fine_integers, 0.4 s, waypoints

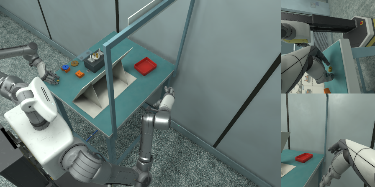R 645 -167 165, 34 63 -70, 89 2 45, 104, tips 9 -10 133, 25 112 135, 7 113 135, -11 113 131. L 333 469 14, 59 -48 -65, 63 78 0, 17, tips 15 -27 134, 16 -74 136, 7 -46 80, -11 -44 71. Base. Camera -19 -591 1220, 45 39 -80, 70 -71 5
64470,-16721,16465,-17642,-21245,-11371,10370,876,-1000,13306,2488,11228,13491,650,11271,13533,-1137,11311,13133,33280,46877,1402,7680,21788,-3538,1713,1467,-2708,13449,1631,-7439,13582,697,-4644,7970,-1079,-4356,7095,0,0,0

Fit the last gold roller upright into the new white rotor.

64500,-16771,16423,-17640,-21238,-11373,10370,877,-993,13308,2491,11221,13493,655,11266,13535,-1140,11305,13136,33271,46905,1362,7680,21810,-3499,840,1567,-3308,13449,1633,-6762,13584,691,-4658,7994,-1128,-4337,7034,6,-3,2
